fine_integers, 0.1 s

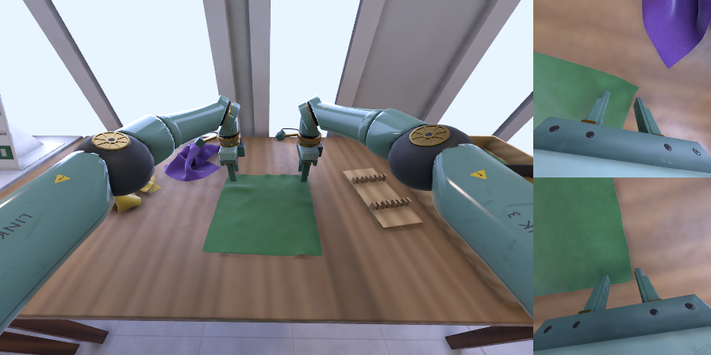R 700 -124 27, -2 0 -100, 100 0 -2, 44. L 701 112 27, -1 0 -100, 100 0 -1, 44. Base. Head 0 42. Camera 228 0 432, 74 0 -67, 0 -100 0
69986,-12406,2745,-22109,-22132,140,4389,70068,11221,2735,-22162,-22146,175,4383,0,0,0,4,7325

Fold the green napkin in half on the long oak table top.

70055,-12407,1458,-22131,-22131,146,4389,70140,11219,1348,-22146,-22136,187,4383,-1,-14,-1,22,7326
